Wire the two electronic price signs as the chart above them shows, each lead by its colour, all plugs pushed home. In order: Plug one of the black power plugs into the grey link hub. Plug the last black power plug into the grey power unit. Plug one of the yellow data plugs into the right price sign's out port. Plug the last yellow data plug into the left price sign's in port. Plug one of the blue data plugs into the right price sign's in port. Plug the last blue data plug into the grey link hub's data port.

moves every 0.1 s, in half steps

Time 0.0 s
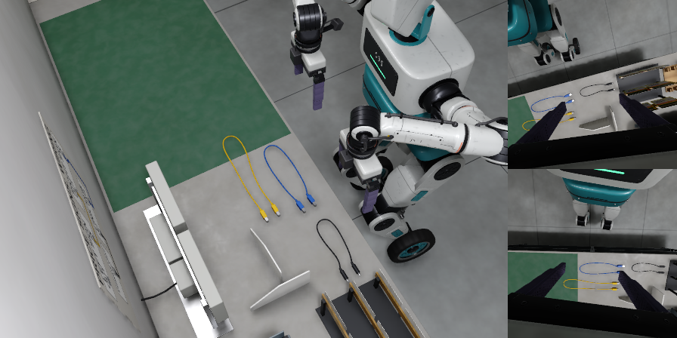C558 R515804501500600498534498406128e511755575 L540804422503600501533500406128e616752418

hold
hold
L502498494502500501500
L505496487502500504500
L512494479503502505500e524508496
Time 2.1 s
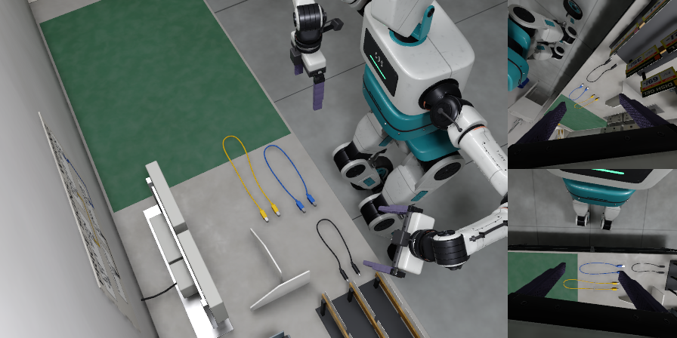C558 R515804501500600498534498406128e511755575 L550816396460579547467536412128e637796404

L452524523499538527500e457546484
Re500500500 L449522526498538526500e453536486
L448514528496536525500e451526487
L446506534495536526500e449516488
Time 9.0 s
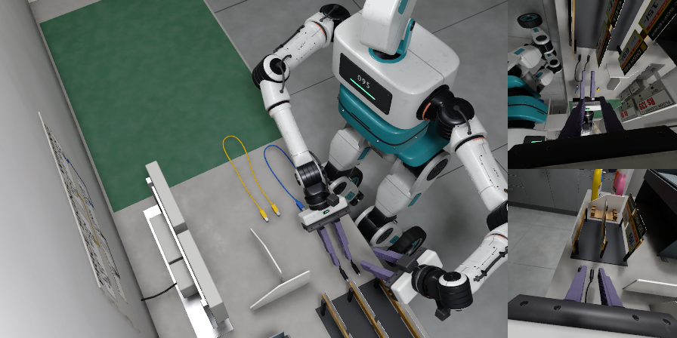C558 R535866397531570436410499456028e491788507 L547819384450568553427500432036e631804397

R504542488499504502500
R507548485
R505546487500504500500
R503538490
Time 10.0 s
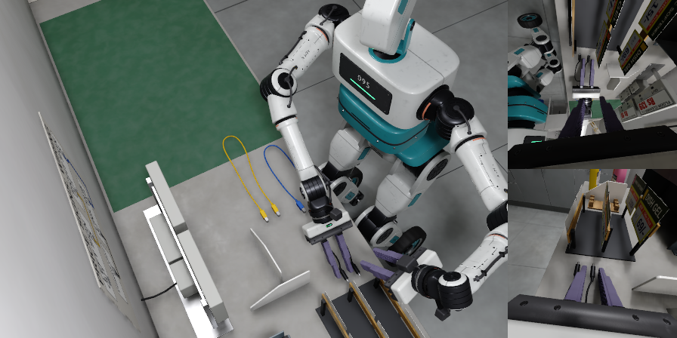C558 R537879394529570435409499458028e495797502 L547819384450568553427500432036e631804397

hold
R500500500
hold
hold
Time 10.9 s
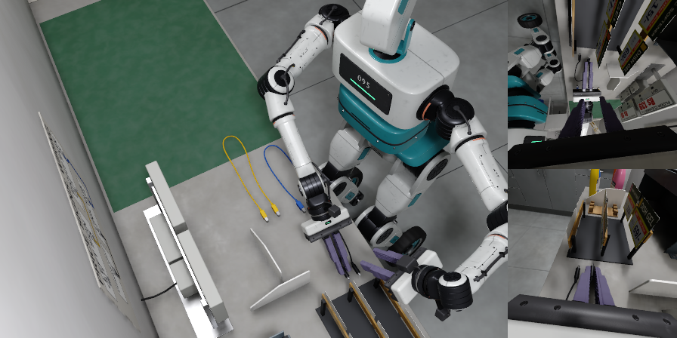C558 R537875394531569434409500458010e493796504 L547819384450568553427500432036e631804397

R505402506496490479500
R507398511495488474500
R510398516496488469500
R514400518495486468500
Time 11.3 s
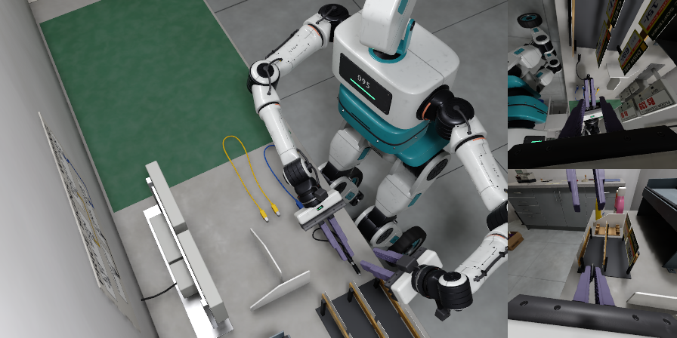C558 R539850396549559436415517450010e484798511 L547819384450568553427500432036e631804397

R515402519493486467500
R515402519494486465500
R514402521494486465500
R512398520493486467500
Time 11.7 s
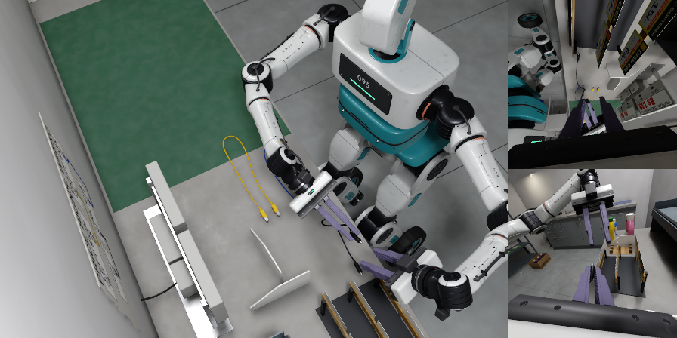C558 R543828401569541440427535441010e480804515 L547819384450568553427500432036e631804397

R509394517493486467500 L499502502
R509396517496488469500
R507398513495490474500
R507412508495492481500e507484491 L500500503
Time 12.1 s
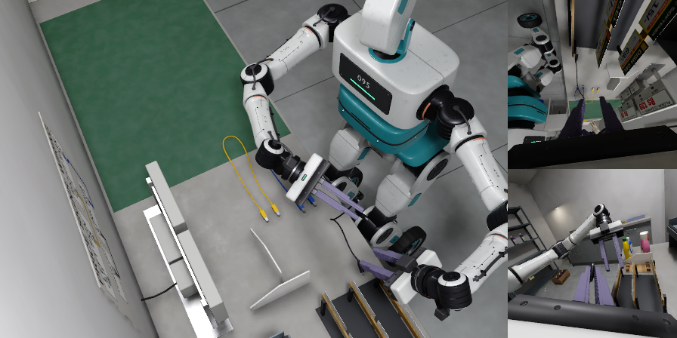C558 R545805404581521445442547433010e480804514 L547820384450568553427500432036e631804397

R506428505498494486500e509480492 L500502503
R503438502499496492500e509480492
R500446503499498494500e505478497 L500502503
R500448500e506472499
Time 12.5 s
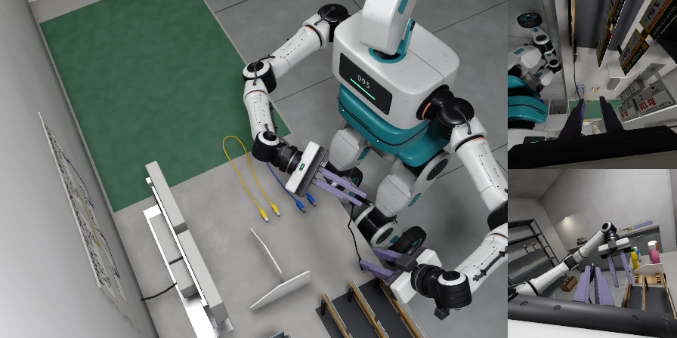C558 R546790405584515448449551431010e482799513 L547820385450568553427499432036e632805397

R500448500498500499500
R502448501 L500500500
R500448500 L499500502
R500448500
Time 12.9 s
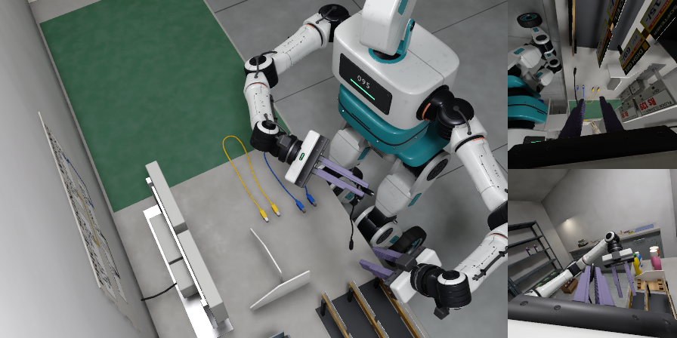C558 R546779405584514448449550430010e484793512 L547820385450568553427500432036e632805397

R500448500 L500502500
R500448500 L502502501
R498450499
R498452499 L499500502
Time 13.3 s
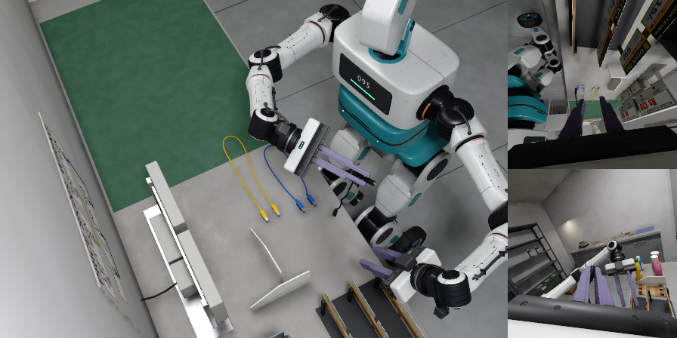C558 R546767405584514448449550430010e488785510 L547820385450568553427500432036e632805398

R500456500 L499502502
R500474500
hold
R498500499
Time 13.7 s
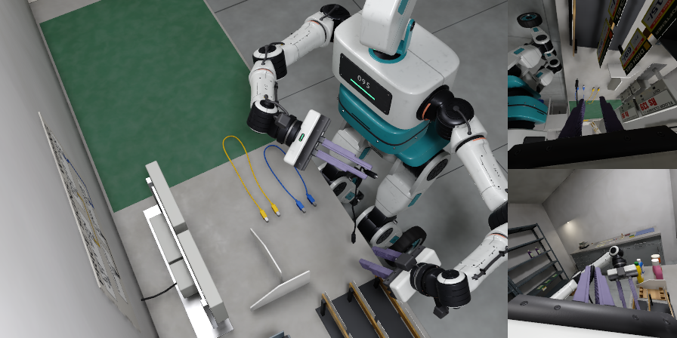C558 R546761405584514448449550430010e490781509 L547821385450568553427500432036e633805398

hold
hold
hold
hold
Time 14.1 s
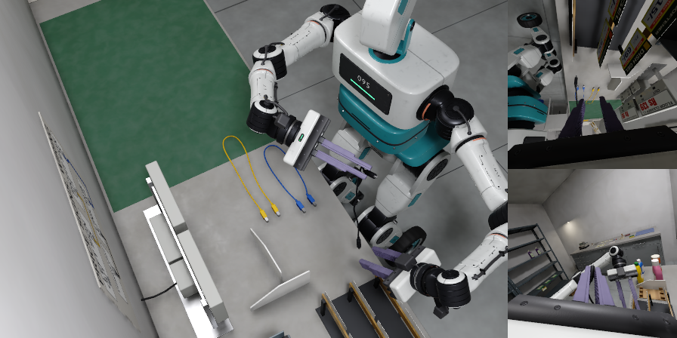C558 R546761405584514448449550430010e490781509 L547821385450568553427500432036e633805398

hold
hold
hold
hold
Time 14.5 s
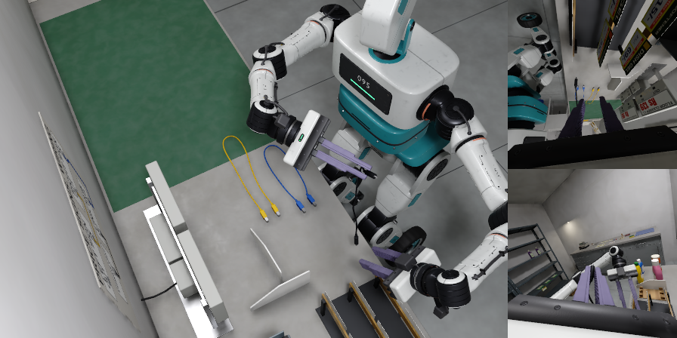C558 R546761405584514448449550430010e490781509 L547821385450568553427500432036e633805398

hold
hold
hold
hold
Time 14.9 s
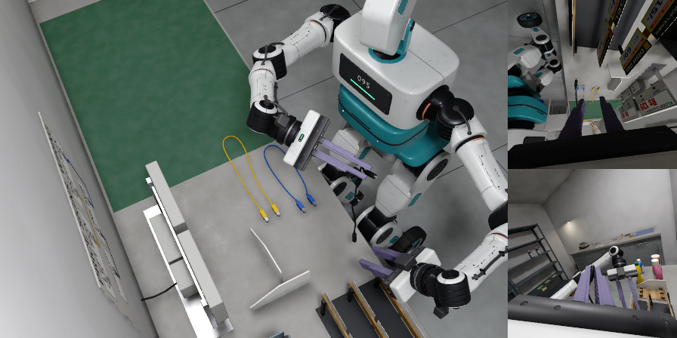C558 R546761405584514448449550430010e490781509 L547821385450568553427500432036e633805398

hold
hold
hold
hold
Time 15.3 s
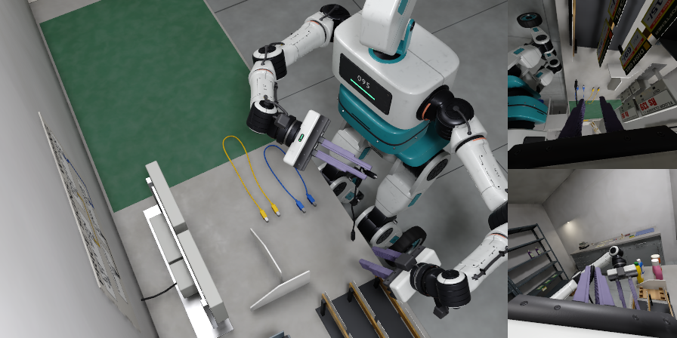C558 R545761405584514448449550430010e490781509 L547821385450568553427500432036e633805398

hold
hold
hold
hold
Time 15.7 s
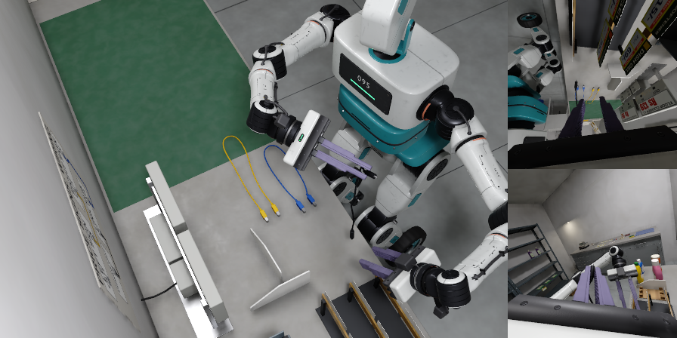C558 R545761405584514448449550430010e490781509 L547821385450568553427500432036e633805398

hold
hold
hold
hold
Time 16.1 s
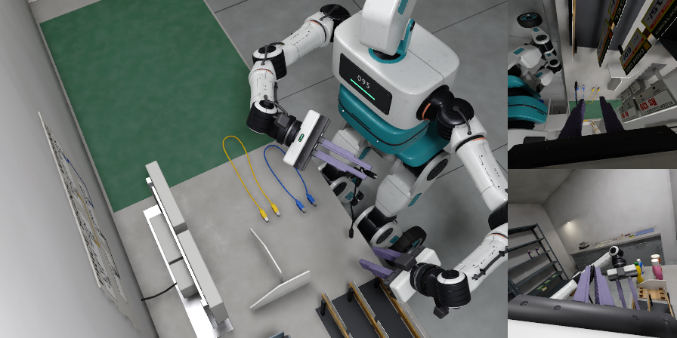C558 R545761405584514448449550430010e490781509 L547821385450568553427500432036e633805398

hold
hold
hold
hold
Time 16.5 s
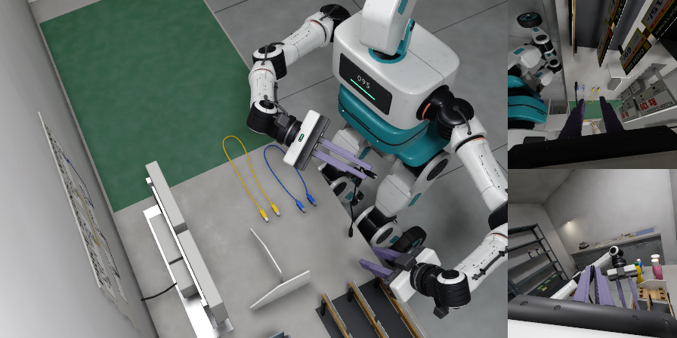C558 R545761405584514448449550430010e490781509 L547821385450568553427500432036e633805398

hold
hold
hold
hold
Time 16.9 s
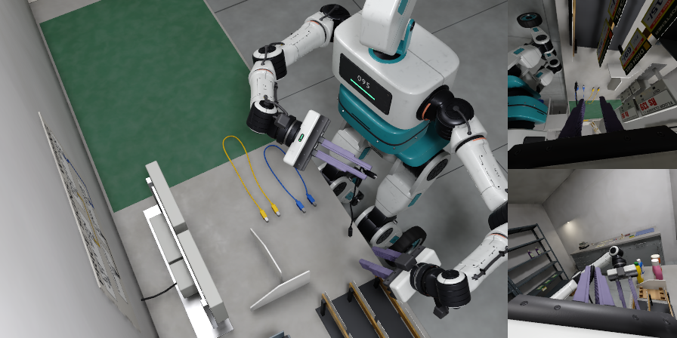C558 R545761405584514448449550430010e490781509 L547821385450568553427500432036e633805398

hold
hold
hold
hold
hold
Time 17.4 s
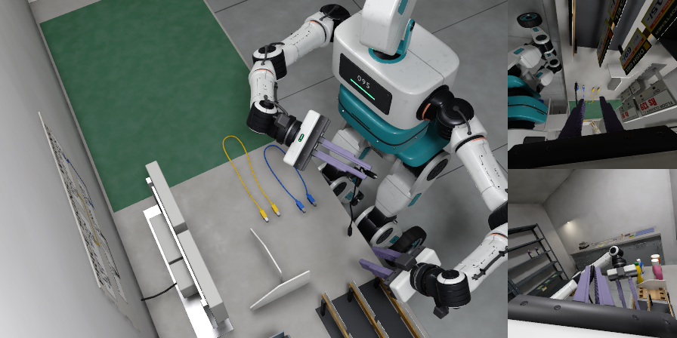C558 R546761405584514448449550430010e490781509 L547821385450568553427500432036e633805398

hold
hold
hold
L496518518497508500500
L492536537493516499500
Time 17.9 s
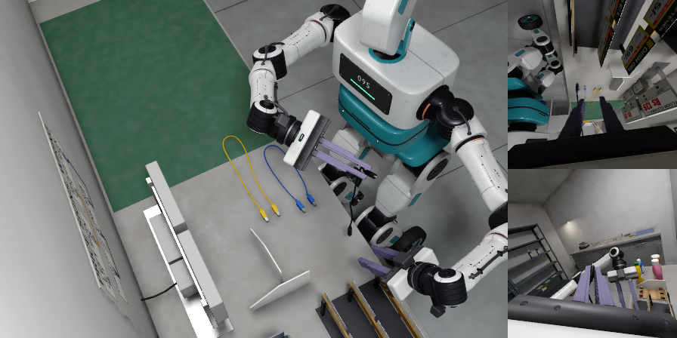C558 R546761405584514448449550430010e490781509 L546823388452569554424498435036e633805398

L489548550491524498500
L490556558490528497500
L489560563488530496500
L490560561488530496500
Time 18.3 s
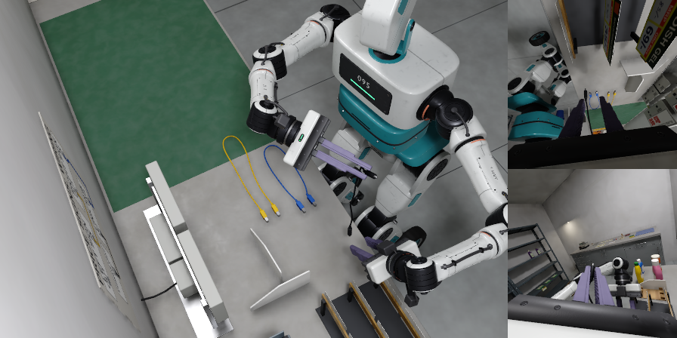C558 R546761405584514448449550430010e490781509 L544834400464574556413496450036e632808398

L490556558490528497500
L491550551491526498500
L492540542493522499500e487504497
L494532531493516499500
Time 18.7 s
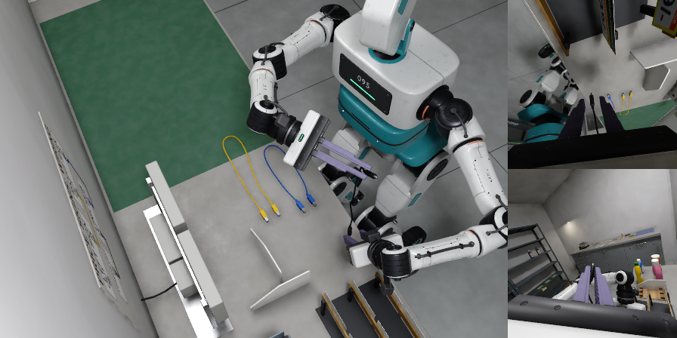C558 R546761405584514448449550430010e490781509 L542846412477579557405495469036e628811397

L496516515
hold
L500500500
hold
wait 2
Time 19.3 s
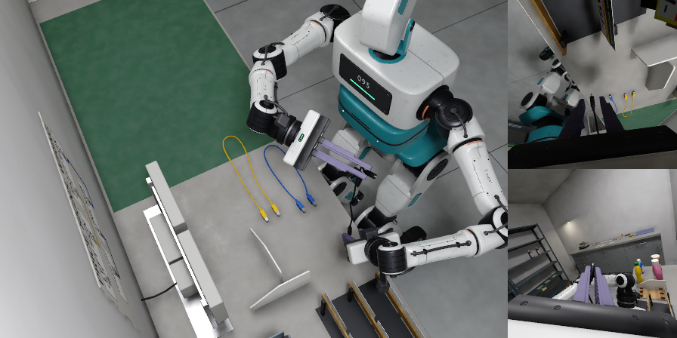C558 R546761405584514448449550430010e490781509 L542848414478580556404494472036e628811397

L498508509503500500500
L495514519504502498494
L495514519503502500500
L496510515503500500500
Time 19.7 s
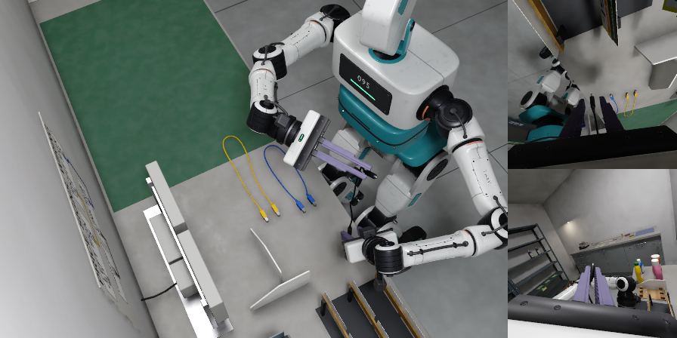C558 R546761405584514448449550430010e490781509 L541850416479579558404495473036e627812397

L499504507503500500504
hold
hold
L500500500500500500470
hold
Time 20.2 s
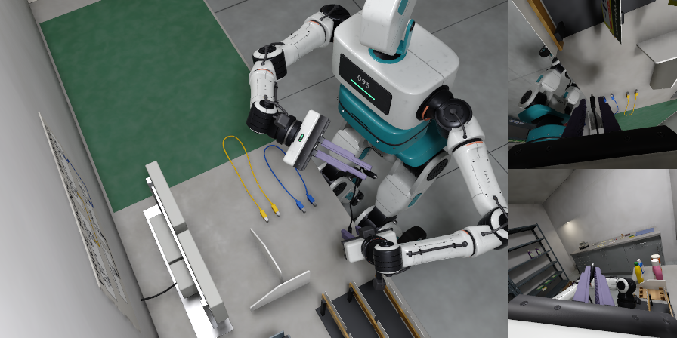C558 R546761405584514448449550430010e490781509 L541851418479578559404495473030e627813397

hold
hold
hold
hold
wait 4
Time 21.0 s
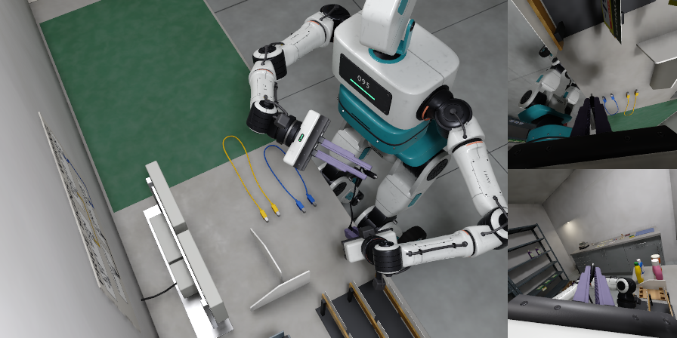C558 R545761405584514448449550430010e490781509 L541851418479578559404495473011e627813397

R478506516501504498500 L488496496496502502500
R453512534502506497500 L476492489495504503500
R429518549502508497500 L465488486492506504500
R421522555504510495500 L462488483492506504500
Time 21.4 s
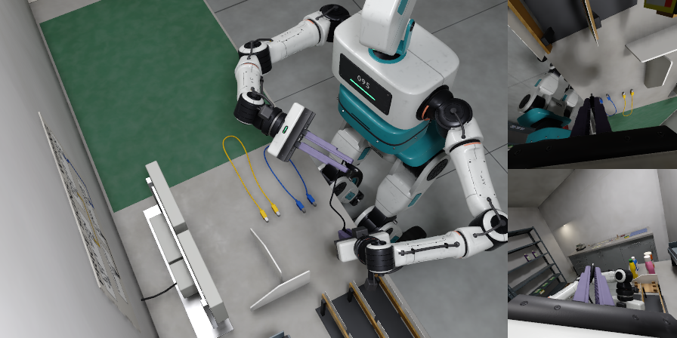C558 R534764413581513443446553434010e480785518 L535849415480580556403492476011e622813396

R419524558504510495500 L461486482492506504500
R415524560504510495500e446520579 L461486482491506505500
R415522560504510495500 L459486481491506505500
R416522559504510498500 L459486481491506505500
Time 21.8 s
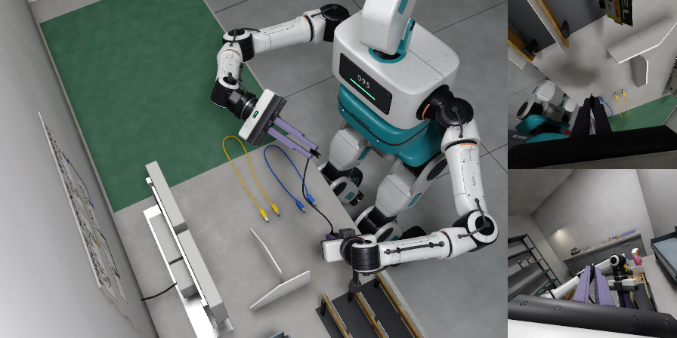C558 R515769426576511436442556441010e467791536 L527846411479583552403487482011e612812395

R414526558505510497500 L458486482488506506500
R416530559504512495500 L455486483488508506500
R419538556503516492500 L450482483488508506500
R421548550505518494500 L443478486485508506500
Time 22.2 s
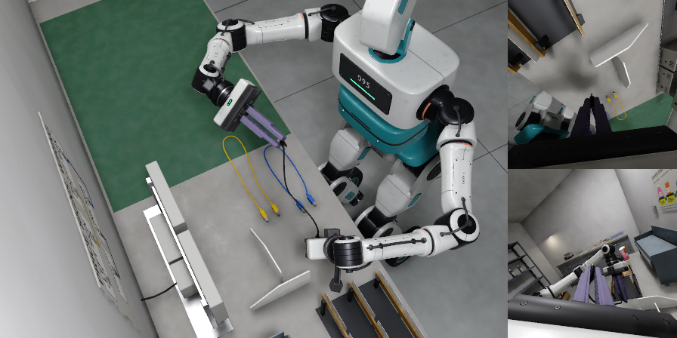C558 R496777439569510428438561450010e461798554 L516842407479586546402482489011e601809396

R426560543506520492500 L439476488484508508500
R429570539506522492500 L435472490483508509500
R434578532506524492500 L429470493479510511500e441466514
R438584528507528491500 L425468495477510510500e441458520
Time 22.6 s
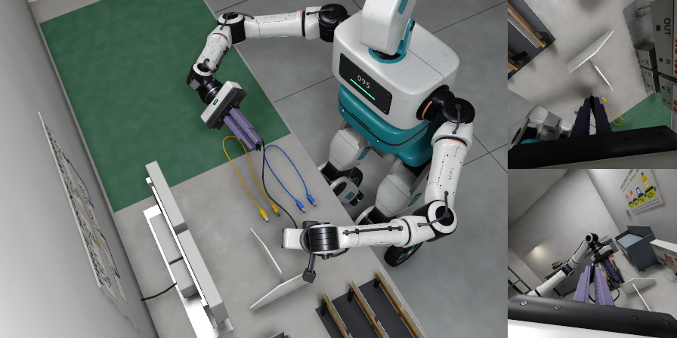C558 R480793447555510417435567465010e460806571 L501836406476591534403475500011e587803398

R442588526507530491500 L425466495479510511500
R442588526507530491500 L425466495479510511500
R442590523507530491500 L424470494476510512500
R442590523507530491500 L422474495476510512500
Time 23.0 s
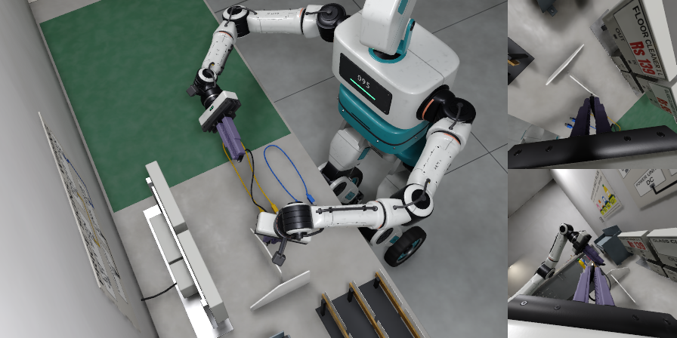C558 R467813452535511407434573484010e463814586 L485830405472594521406468513011e573795405

R440590522507530488500e517518546 L422484500474510510500
R437588519508532486500 L422496503471510511500
R436586514510534487500 L427514506469512514500
R436582511510534487500 L432528513467512513500
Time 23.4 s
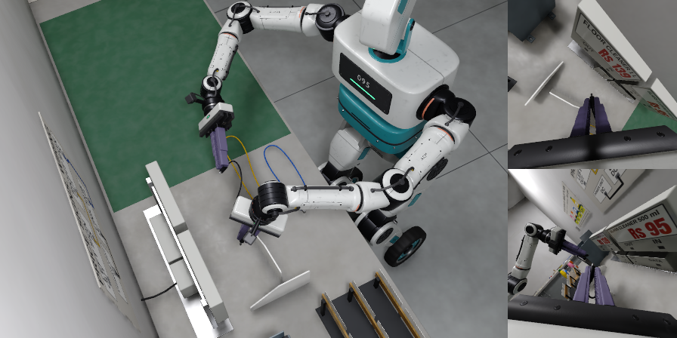C558 R453833456512515402440580505010e466818594 L468831406465594503411466529011e562791413

R438574508508532486500 L436546516466512511500
R441566504509532485500 L438556520467512510500
R443564501511532486500 L444564523467510510500
R444560500510532487500 L450564525467510510500
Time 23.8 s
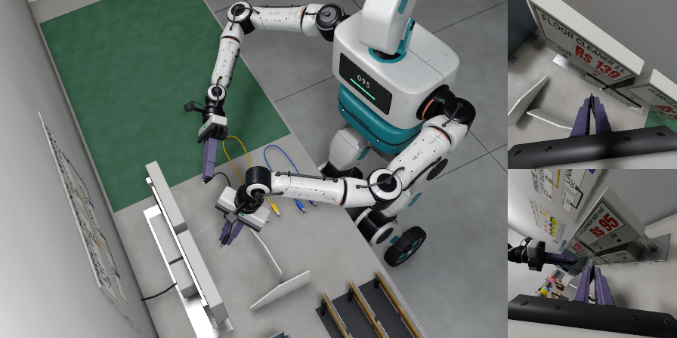C558 R442846457493521402451585522010e466818595 L457842409459590485415469543011e557796417

R447556499510530487500 L453562524469512511500e489526511
R452550500510526487500 L456556524473510509500
R460542502507520491500 L465544519477508507500
R470532502505516494500 L472532513482506506500
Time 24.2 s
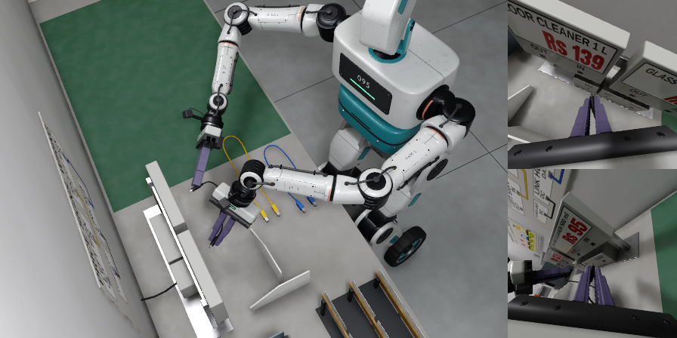C558 R431857457477528407465587535010e464815590 L447855414452582469421475555011e553802421

R484516501 L484516508490504503500
R496504499501502498500 L496504502
hold
L500500500502500501500
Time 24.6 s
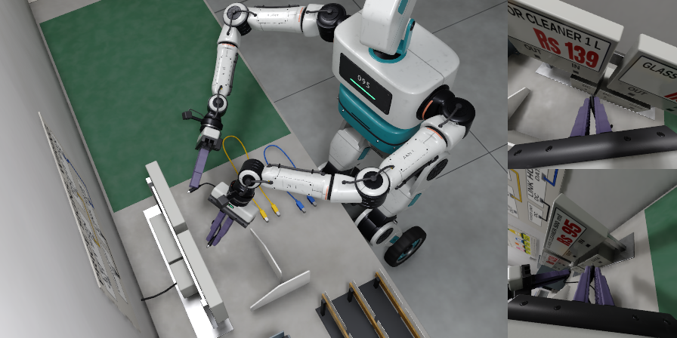C558 R429859457474530408468587538010e463814589 L445857415451580466422476558011e552803422

L500500500
hold
R502502497 L501502498
R505506481501504498500 L501506496496508499500
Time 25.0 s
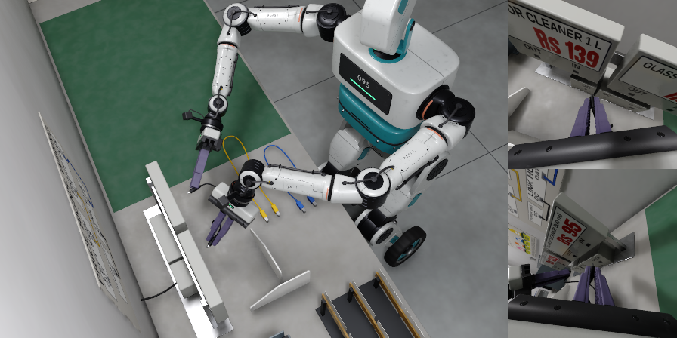C558 R429860456473530408468587538010e463814589 L445858415450580467423476559011e552803422

R508510463502506497500 L501512493488516499500
R512512449504508498500 L502518491486522499500
R516514441504510498500 L499522492484528498500
R516516437505510497500 L500522490482530496500
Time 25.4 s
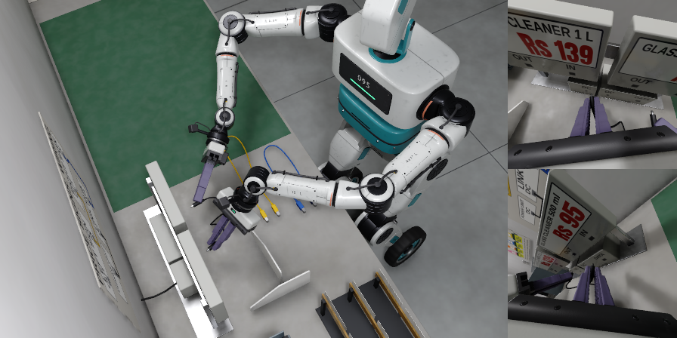C558 R432863444468533411472586542010e461811577 L446862412445577467435485574011e555805419

R515516435505510497500 L500520490483528499500
R514514440505510497500 L500520490484528501500
R514514443504508498500 L501520493487526497500
R516514444503506500500 L501518493491520498500
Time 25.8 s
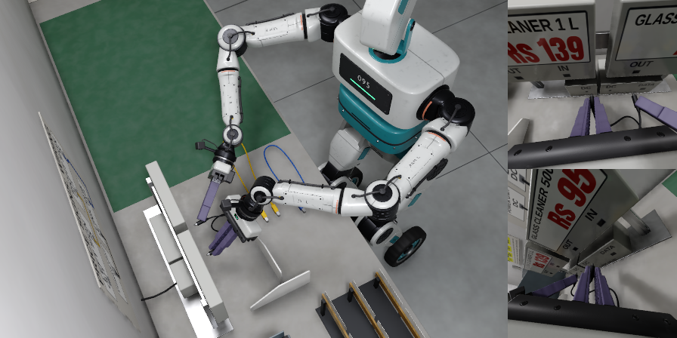C558 R436866430463536414477585546010e460809560 L446867410440574471451495587011e558808416

R516514447 L499518492494514501500
R513516451501502498500 L501520488
R505520461 L501520486498502499500
R501522470 L499520484
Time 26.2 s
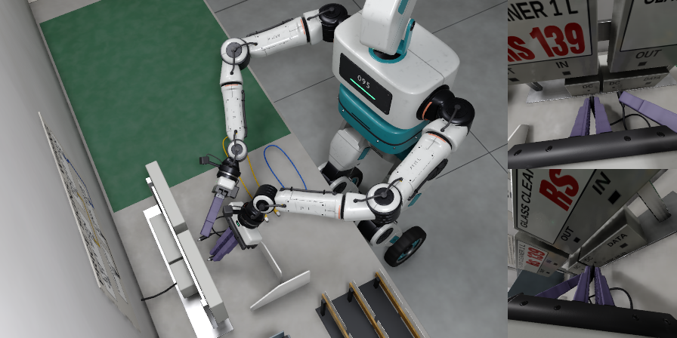C558 R438869421462538415478585548010e462811548 L447870408438574472455497589011e560810415

R499520479 L499518484
R499512489 L501512488
hold
hold
hold
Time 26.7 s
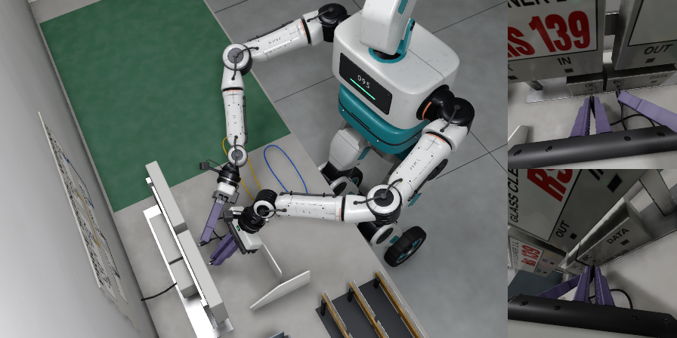C558 R437872418462537415478585547010e464814545 L447873405439574472455497589011e560811415

hold
L500498500499500502500
R496500502 L496496499498500506500
R493500502 L491496498495500509500
R493502502 L490496497497500508500
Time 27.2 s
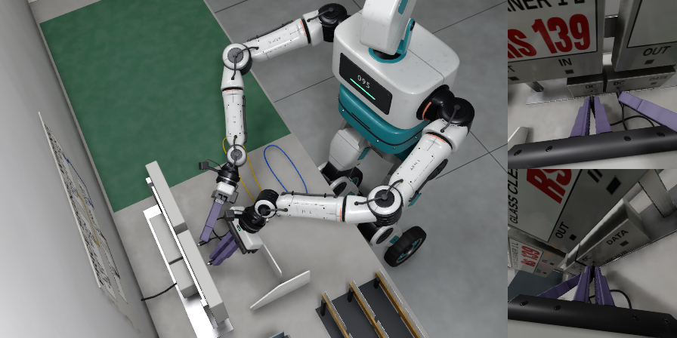C558 R437872419463537415478585547010e464814545 L446873405436571470455497589011e561812414

R494500501 L490496497
R493500499 L492498497499500502500
R492500497 L492500497
R491500495 L491498495
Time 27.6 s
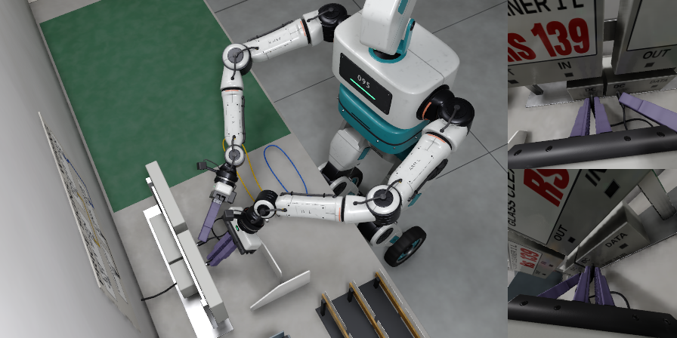C558 R435872419463537415478585547010e464814545 L444872404435569470455497589011e560812415

R491500495 L489498494
R489500494 L488498493
R485500493 L487500495
R483500492 L483500492
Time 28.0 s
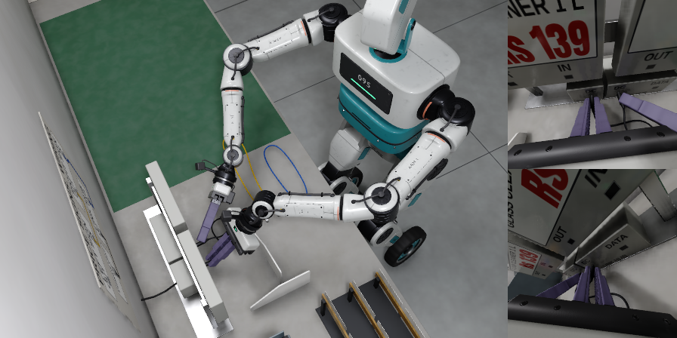C558 R435872418463538415478585547010e464814545 L443872404435570470455497589011e558812416

R483502492 L482500491
R483502492
L489500494
R492500497 L494500495
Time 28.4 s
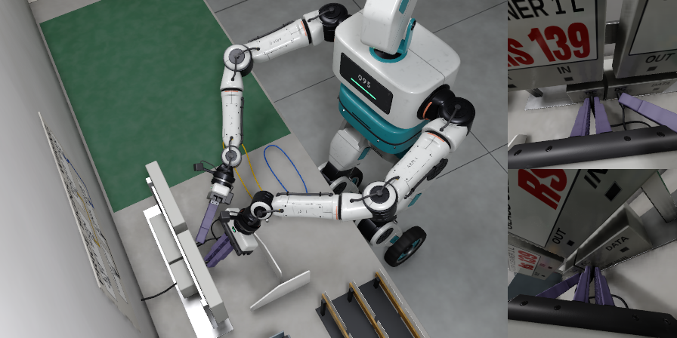C558 R434872418463538415478585547010e464815544 L442872404436570470455497589011e557812417

R497502500 L497500498
R500502500 L498498499
R502502501 L500498500
Le502492497
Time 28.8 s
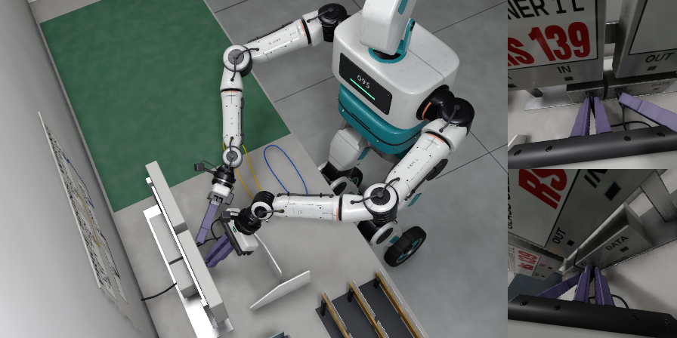C558 R434872417463537415478585547010e464815544 L442872404435570470455497589011e558812416

hold
hold
hold
R502502501501500498518 L500498500499500502518
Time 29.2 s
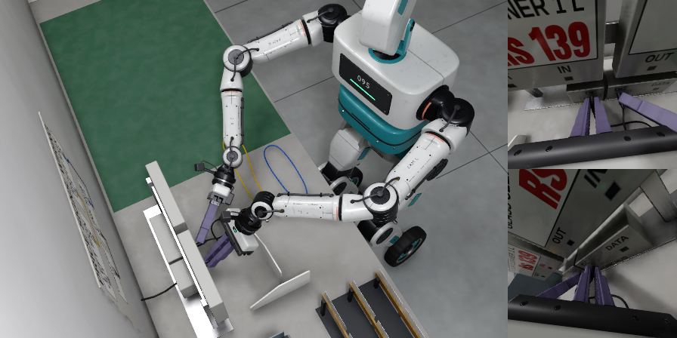C558 R434872417462537415478585547010e464815544 L442872404435570470456497590011e558811416

R500502503
hold
R499502502
L500502500
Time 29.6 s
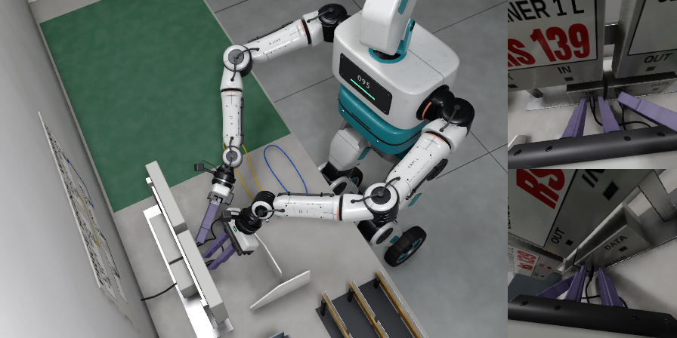C558 R434873418463538415478585547028e464815544 L442872404434569470456497590029e558811416

R500498500
hold
hold
R508492519 L518480509
